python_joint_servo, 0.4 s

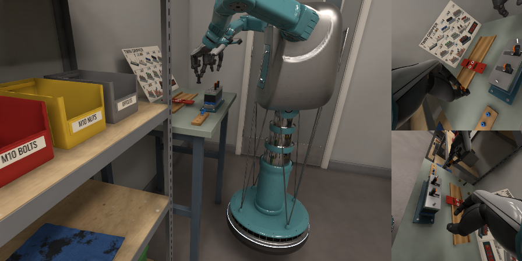R joints 111 66 -114 139 67 -45 33, 366 -165 1020, 0 1 -100, 66 75 0, 15, tips 15 26 124, 15 68 125, 6 43 74. L joints 117 44 -117 131 59 -54 67, 423 114 1033, 0 4 -100, -85 52 2, 1, tips 15 -35 124, 16 -57 126, 6 -45 63. Torso joints 345. Base. Camera 294 1220 1210, 11 -92 -37, -99 -13 3
right.servo_j([1.938, 1.157, -1.995, 2.433, 1.169, -0.794, 0.575])
right.gripper.move(0.015)
right.move_thumb(0.015, 0.026, 0.124)
right.move_index(0.015, 0.068, 0.125)
right.move_middle(0.006, 0.043, 0.074)
left.servo_j([2.046, 0.765, -2.043, 2.283, 1.023, -0.945, 1.175])
left.gripper.move(0.001)
left.move_thumb(0.015, -0.035, 0.124)
left.move_index(0.016, -0.057, 0.126)
left.move_middle(0.006, -0.045, 0.063)
torso.move(0.345)
base.move(0.000, 0.000, 0.000)

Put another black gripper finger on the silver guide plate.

right.servo_j([1.953, 1.156, -2.003, 2.434, 1.176, -0.792, 0.575])
right.move_thumb(0.016, 0.027, 0.124)
right.move_middle(0.006, 0.044, 0.074)
left.servo_j([2.089, 0.724, -2.079, 2.215, 1.211, -0.732, 0.801])
left.gripper.move(0.000)
left.move_thumb(0.016, -0.046, 0.122)
left.move_index(0.018, -0.047, 0.123)
torso.move(0.343)
